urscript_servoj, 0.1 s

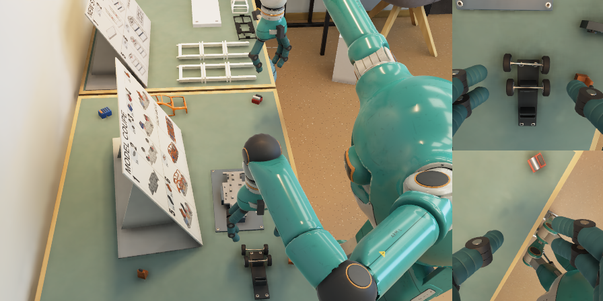R joints -8 112 69 120 -57 105 21, 336 -328 179, 0 0 -100, -87 -50 0, 45, tips 0 -32 145, 12 30 146, -12 30 146. L joints 109 74 -59 121 -76 99 -107, 424 179 80, -1 0 -100, -100 4 1, 75, tips 0 46 146, 12 -45 147, -12 -45 147. Torso joints 374. Base. Camera 556 928 1002, -6 -74 -67, -100 8 1
servoj([-0.1401, 1.9482, 1.1992, 2.1000, -0.9912, 1.8336, 0.3702]) # right
rq_move(164) # right
set_thumb([0.000, -0.032, 0.145]) # right
set_index([0.012, 0.030, 0.146]) # right
set_middle([-0.012, 0.030, 0.146]) # right
servoj([1.8955, 1.2836, -1.0231, 2.1194, -1.3190, 1.7219, -1.8700]) # left
rq_move(104) # left
set_thumb([0.000, 0.046, 0.146]) # left
set_index([0.012, -0.045, 0.147]) # left
set_middle([-0.012, -0.045, 0.147]) # left
set_torso([0.374])
set_base([0.000, 0.000, 0.0000])

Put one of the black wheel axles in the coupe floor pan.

servoj([-0.1412, 1.9479, 1.1981, 2.1008, -0.9921, 1.8322, 0.3698]) # right
set_index([0.012, 0.031, 0.147]) # right
set_middle([-0.012, 0.031, 0.147]) # right
servoj([1.8731, 1.2774, -1.0745, 2.1382, -1.3688, 1.6761, -1.8736]) # left
rq_move(103) # left
set_thumb([0.000, 0.047, 0.146]) # left
set_index([0.012, -0.046, 0.147]) # left
set_middle([-0.012, -0.046, 0.147]) # left
